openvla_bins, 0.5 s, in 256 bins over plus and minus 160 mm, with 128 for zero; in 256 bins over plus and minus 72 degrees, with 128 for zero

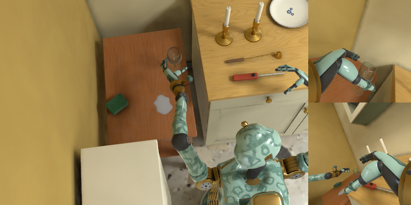R 527 -89 1609, -94 32 14, -32 -95 3, 81, tips 13 -10 103, 18 89 104, 3 90 105. L 97 -175 1772, 38 -64 67, 91 39 -15, 81, tips 13 10 103, 18 -89 104, 4 -90 106. Camera 2499, -8 -39 -92

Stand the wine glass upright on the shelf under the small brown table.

128 128 128 128 128 128 255 128 128 128 128 128 128 128 128 128 109 127 135 131 131 108 255 128 128 128 128 128 128 128 128 128
